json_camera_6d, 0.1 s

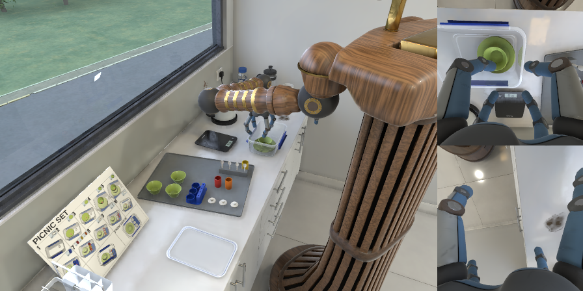R 559 -202 1978, 1 83 56, -18 -55 82, 195, tips 0 -110 179, 146 0 158, 0 110 179, -146 0 157. L 226 -87 1764, 0 82 58, 37 53 -76, 89, tips 0 54 178, 54 0 178, 0 -55 179, -55 0 178. Base. Camera 1102, -2 -82 -57
{"right": {"position": [0.559, -0.202, 1.978], "rotation": [-0.984, 0.108, -0.145, -0.180, -0.547, 0.818], "gripper": 0.195, "thumb": [0.000, -0.110, 0.179], "index": [0.146, 0.000, 0.158], "middle": [0.000, 0.110, 0.179], "ring": [-0.146, 0.000, 0.157]}, "left": {"position": [0.226, -0.087, 1.764], "rotation": [0.930, -0.214, 0.298, 0.366, 0.534, -0.762], "gripper": 0.089, "thumb": [0.000, 0.054, 0.178], "index": [0.054, 0.000, 0.178], "middle": [0.000, -0.055, 0.179], "ring": [-0.055, 0.000, 0.178]}, "base": [0.000, 0.000, 0.000]}

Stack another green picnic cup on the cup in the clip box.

{"right": {"position": [0.558, -0.201, 1.978], "rotation": [-0.984, 0.109, -0.144, -0.180, -0.548, 0.817], "gripper": 0.195, "thumb": [0.000, -0.110, 0.179], "index": [0.145, 0.000, 0.158], "middle": [0.000, 0.110, 0.179], "ring": [-0.145, 0.000, 0.158]}, "left": {"position": [0.183, -0.070, 1.735], "rotation": [0.921, -0.231, 0.315, 0.391, 0.521, -0.759], "gripper": 0.089, "thumb": [0.000, 0.054, 0.178], "index": [0.053, 0.000, 0.178], "middle": [0.000, -0.055, 0.179], "ring": [-0.054, 0.000, 0.178]}, "base": [0.000, 0.000, 0.000]}
